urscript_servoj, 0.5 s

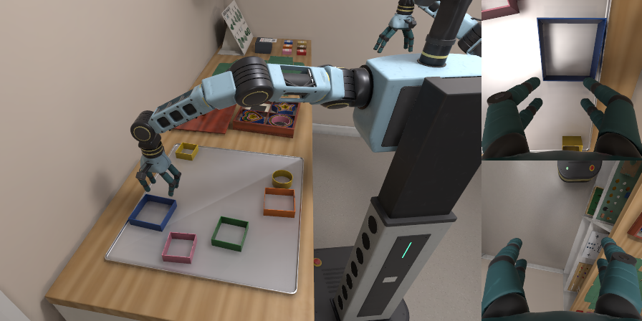R joints 96 30 -68 73 -93 115 133, 540 -179 1161, 0 0 -100, 0 100 0, 112, tips 19 -66 131, 19 66 131, -19 66 131, -19 -66 131. L joints 48 120 -107 60 -38 61 -9, 21 759 936, 1 -1 -100, 35 94 -1, 62, tips 19 39 131, 19 -39 131, -19 -39 131, -19 39 131. Torso joints 729. Base. Camera -682 568 1589, 78 -6 -63, -9 -100 0
servoj([1.6728, 0.5187, -1.1862, 1.2667, -1.6162, 2.0114, 2.3268]) # right
rq_move(0) # right
set_thumb([0.019, -0.066, 0.131]) # right
set_index([0.019, 0.066, 0.131]) # right
set_middle([-0.019, 0.066, 0.131]) # right
set_ring([-0.019, -0.066, 0.131]) # right
servoj([0.8415, 2.1017, -1.8606, 1.0440, -0.6698, 1.0648, -0.1546]) # left
rq_move(114) # left
set_thumb([0.019, 0.039, 0.131]) # left
set_index([0.019, -0.039, 0.131]) # left
set_middle([-0.019, -0.039, 0.131]) # left
set_ring([-0.019, 0.039, 0.131]) # left
set_torso([0.729])
set_base([0.000, 0.000, 0.0000])

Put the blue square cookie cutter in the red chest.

servoj([1.6726, 0.5192, -1.1866, 1.2661, -1.6168, 2.0111, 2.3256]) # right
servoj([1.1569, 1.9159, -2.2569, 0.6067, -0.5300, 1.1736, -0.3761]) # left
rq_move(113) # left
set_base([0.000, 0.000, 0.0003])
